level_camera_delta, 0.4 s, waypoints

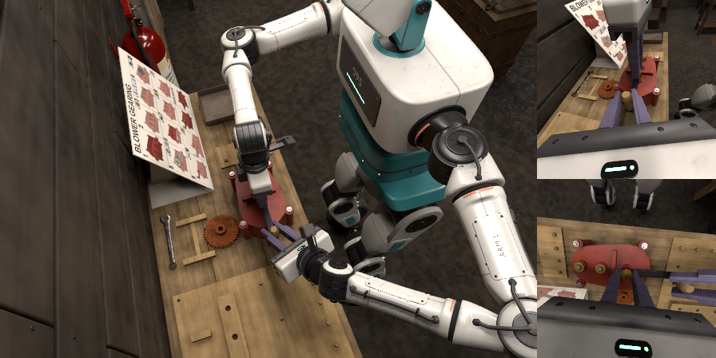R -83 881 490, 0 100 0, 24 0 -97, 25. L -55 862 389, -50 56 66, 80 2 60, 23. Base. Camera 1824, -6 85 53, 100 7 0

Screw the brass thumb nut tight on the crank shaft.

R500500500500609500475 L501501500501500500477 B499500500
